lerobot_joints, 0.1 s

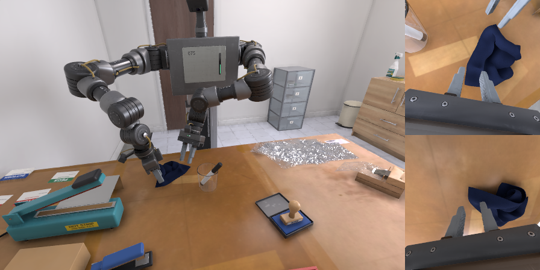R joints 85 38 -108 92 -62 8 40, 515 -250 51, -9 23 -97, -97 -24 3, 30. L joints 78 -10 -107 100 -62 -44 155, 424 -141 53, 40 -35 -85, -62 -78 3, 30. Torso joints 721. Camera 1096 -142 518, -88 10 -46, 14 99 -4
{"right_j1.pos": 85.4, "right_j2.pos": 38.2, "right_j3.pos": -107.6, "right_j4.pos": 92.2, "right_j5.pos": -62.0, "right_j6.pos": 7.7, "right_j7.pos": 40.3, "right_grip.pos": 27, "left_j1.pos": 77.7, "left_j2.pos": -10.3, "left_j3.pos": -107.1, "left_j4.pos": 99.6, "left_j5.pos": -62.1, "left_j6.pos": -43.7, "left_j7.pos": 154.5, "left_grip.pos": 28, "t1.pos": 721.2}

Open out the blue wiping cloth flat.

{"right_j1.pos": 83.7, "right_j2.pos": 37.6, "right_j3.pos": -108.1, "right_j4.pos": 90.7, "right_j5.pos": -60.6, "right_j6.pos": 6.9, "right_j7.pos": 39.2, "right_grip.pos": 27, "left_j1.pos": 73.8, "left_j2.pos": -9.1, "left_j3.pos": -106.2, "left_j4.pos": 97.7, "left_j5.pos": -60.8, "left_j6.pos": -46.0, "left_j7.pos": 149.7, "left_grip.pos": 28, "t1.pos": 720.1}
